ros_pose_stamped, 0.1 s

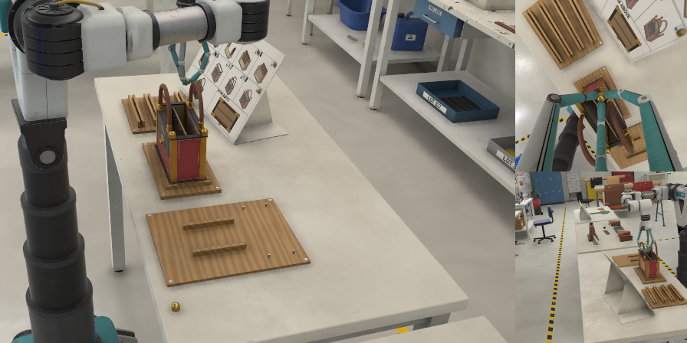R 420 221 210, 0 0 -100, 41 -91 0, 12, tips 0 -13 198, 12 6 199, -10 6 198. Base. Camera -138 -1256 909, 41 75 -53, 90 -43 8
pose: {position: {x: 0.4203, y: 0.2209, z: 0.2100}, orientation: {x: -0.978, y: -0.207, z: -0.002, w: 0.001}}
gripper: {position: 0.0123}
thumb: {thumb_x: 0.0000, thumb_y: -0.0128, thumb_z: 0.1984}
index: {index_x: 0.0118, index_y: 0.0065, index_z: 0.1987}
middle: {middle_x: -0.0099, middle_y: 0.0058, middle_z: 0.1983}
base: {forward: 0.0000, left: 0.0000, turn_left: 0.000}

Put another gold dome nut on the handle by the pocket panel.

pose: {position: {x: 0.4206, y: 0.2206, z: 0.2057}, orientation: {x: -0.978, y: -0.207, z: -0.002, w: 0.001}}
gripper: {position: 0.0000}
thumb: {thumb_x: 0.0000, thumb_y: -0.0037, thumb_z: 0.1954}
index: {index_x: -0.0005, index_y: -0.0030, index_z: 0.1937}
middle: {middle_x: -0.0001, middle_y: 0.0004, middle_z: 0.1944}
base: {forward: -0.0001, left: 0.0000, turn_left: 0.000}
